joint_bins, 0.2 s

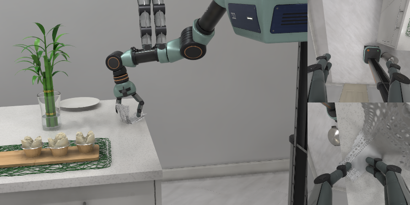R joints 15 41 59 35 -94 -21, 398 -565 932, -22 0 -98, 98 2 -22, 33, tips 0 -26 145, 12 24 147, -12 24 147. L joints -6 142 117 -43 63 -71, 410 363 1343, 0 0 -100, 0 -100 0, 126, tips 0 75 145, 12 -74 147, -12 -74 147. Torso joints 906. Camera 485 1097 1415, -10 -96 -25, -99 12 -4

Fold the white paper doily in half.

133 127 121 130 128 149 81 128 128 128 128 128 128 128 128 128 128 128 128 128 128 128 255 128 128 128 128 128 128 128 128 128 128
